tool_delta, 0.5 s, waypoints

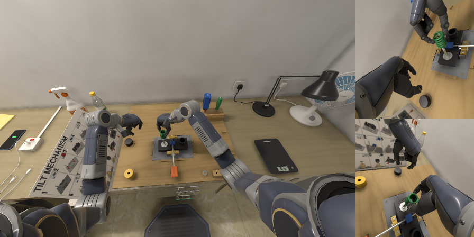R -81 568 383, -17 97 -19, -76 0 65, 16, tips 16 23 125, 15 64 126, 6 45 63, -10 43 56, -22 42 51. L -226 575 396, -4 100 4, -59 1 -81, 20, tips 15 -22 124, 15 -71 125, 6 -43 74, -10 -40 66, -22 -39 60. Base. Head -4 50. Camera 758, 0 77 64, 100 0 0

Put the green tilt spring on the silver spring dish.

R493501523500500500485t501513497i502487496m500500501r500499500l500500500 L500500500500500500501t500500500i500500500m500500500r500500500l500500500 B500500500
